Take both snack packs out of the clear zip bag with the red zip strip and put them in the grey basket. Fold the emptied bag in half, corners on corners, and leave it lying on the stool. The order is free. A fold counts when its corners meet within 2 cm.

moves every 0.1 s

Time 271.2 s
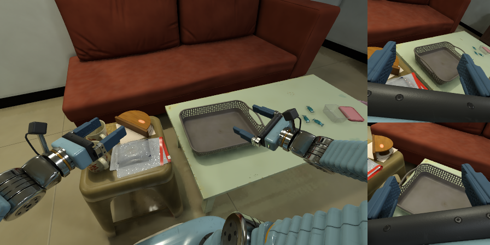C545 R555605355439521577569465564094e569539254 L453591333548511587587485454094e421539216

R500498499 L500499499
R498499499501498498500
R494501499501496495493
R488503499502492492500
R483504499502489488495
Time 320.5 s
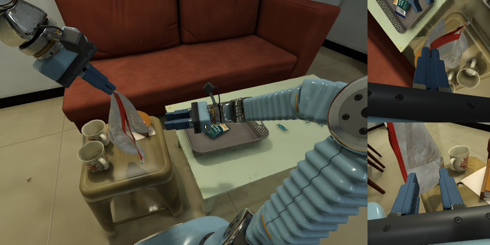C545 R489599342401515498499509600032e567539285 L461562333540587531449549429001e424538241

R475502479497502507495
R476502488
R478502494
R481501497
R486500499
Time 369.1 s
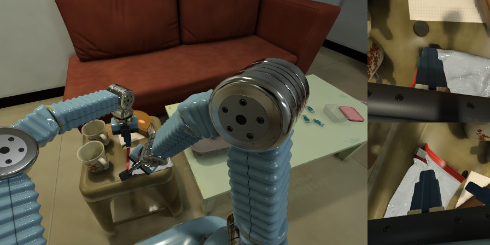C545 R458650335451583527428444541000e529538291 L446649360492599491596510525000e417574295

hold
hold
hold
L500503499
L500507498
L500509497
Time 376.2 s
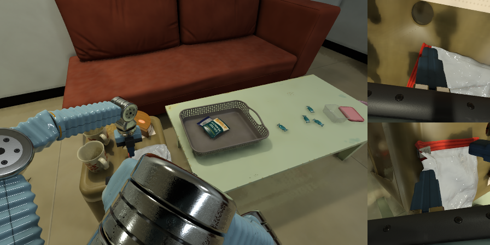C545 R463657332478583551466444576000e501545259 L449658354493599490592510539000e416574294

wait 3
R501493499 L500499499499500501500
R502487498
R505483499500499500500
R508482500500497500500
R516481503499491499500 L499499500500500501500
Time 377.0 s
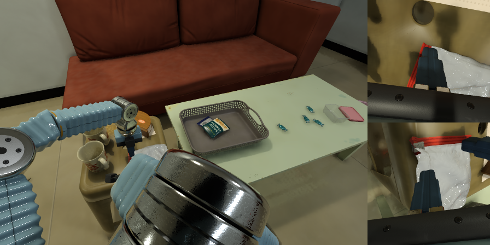C545 R465651331477583550465444576000e507542258 L449658354493599489592511538000e416574294

R524481506498484498500 L497499501499500502500
R529482509497481497500 L495499502498500503500
R530483509498481497500 L494499502498500504500
R531483510498481497500 L493499502498500505500
R532485511497480497500 L493499502498500505500
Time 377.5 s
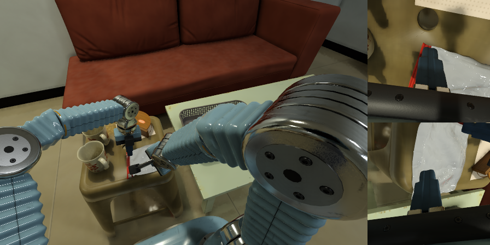C545 R479643336466586538441449563000e538534275 L446658355487598487591517538000e418575295

R534490514497481497500 L493499502499500505500
R537493517498481498500 L494499502499500505500
R538495517498482497500 L495499501498500504500
R537496516498483497500 L496499501
R527497512498486498500 L497500500
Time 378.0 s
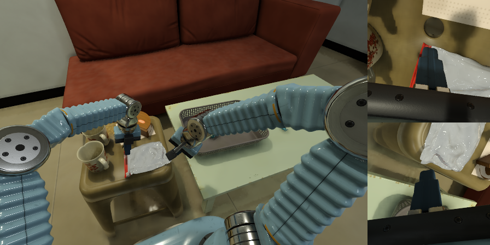C545 R497640344461589522421455542000e566539286 L443657356481597484590524537000e420576297

R517497508499491499500 L498501500500500501500
R508497503500495499500
L499500499
R500499500 L499495499
L500489500
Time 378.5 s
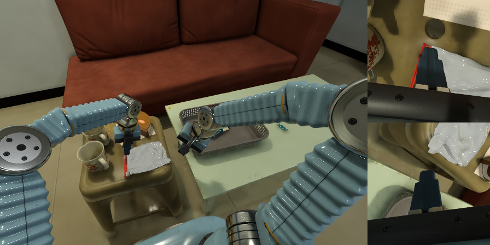C545 R501639346460590517417456535000e567539287 L443657356480597484589525537000e421576297

L501483500
L501481499
L502482499502501497500
L504482499503503493500
L506481497505504488500
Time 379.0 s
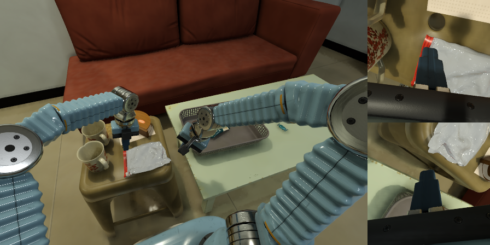C546 R501639346460590517417456535000e567539287 L444649356484598486591520536000e419572294

L507481497507506485500
L509481496508507483500
L509481496508507483500
L509481496508506484500
L508481497507506484500
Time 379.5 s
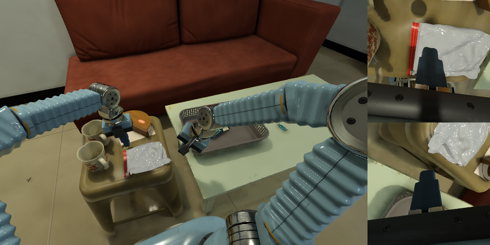C545 R501639346460590517417456535000e567539287 L448640354510599500596490526000e409567283

L507485497506505488500
L504490498504503492500
hold
L500498499500500498500
hold
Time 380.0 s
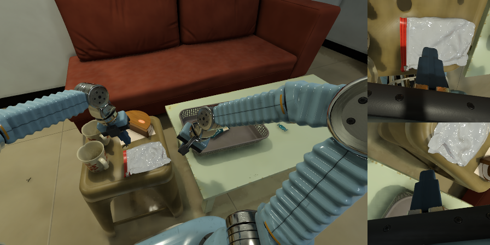C545 R501639346460590517417456535000e567539287 L450636353523597505595477521000e404566279

hold
hold
R502495499500501500514 L499494498501501501514
R503490500499501500523 L498488496502501502523
R505483502499502499500 L496479493504501504500
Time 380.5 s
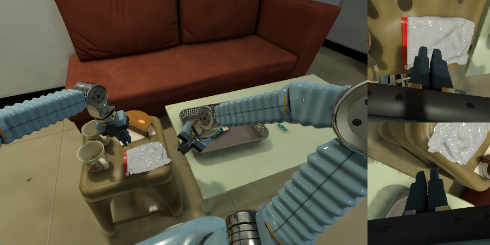C546 R502638346460590517418456536015e569540286 L450634353522597506595477520015e404565277

R507478503499503499527 L493473491505501505527
R510474504500504499500 L492468488506502506500
R511473505500504498522 L489468486507503506522
R513474505499504498500 L484470480508503507500
R513475506499504498518 L479472475508502507518
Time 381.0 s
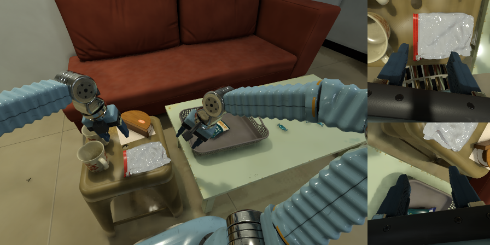C545 R507626349463591518419459542059e580543283 L445620346512598517598485514059e405554263

R514476507499505498500 L475475471508502508500
R515478508499505498516 L472478468508503508516
R515480507499505498500 L471481467508503508500
R514481507500504498506 L473482469507502507506
R511485505500503499500 L480486476505502506500
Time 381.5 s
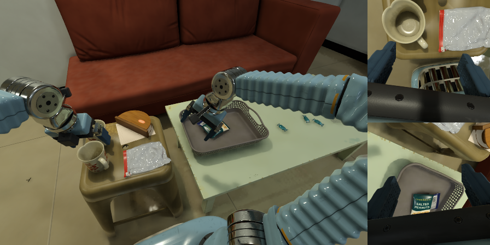C545 R514616353468593520422462549094e584545281 L431609331500595531600497509094e414542236

R507490504500502499500e505503501 L487491484503501504500
R503494501e503502502 L494495492
R501497500 L497497497501500501500
hold
L500499499500500500500
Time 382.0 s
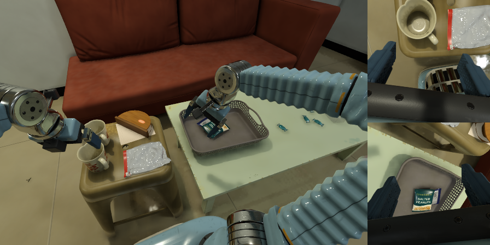C545 R516613354469593520422463551094e585546281 L428607327497594534600501507094e420539228

hold
hold
hold
hold
hold
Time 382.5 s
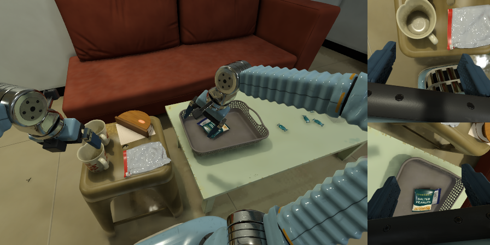C545 R516613354469593520422463551094e585546281 L428607327497594534600501507094e420539229

hold
hold
hold
hold
hold
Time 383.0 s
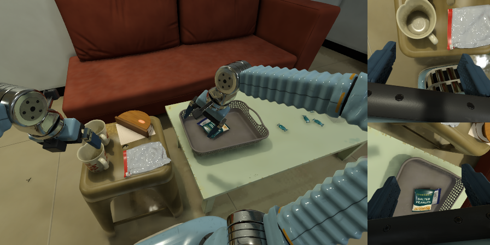C545 R516613354469593520422463551094e585546281 L428607327497594534600501507094e420539229

done
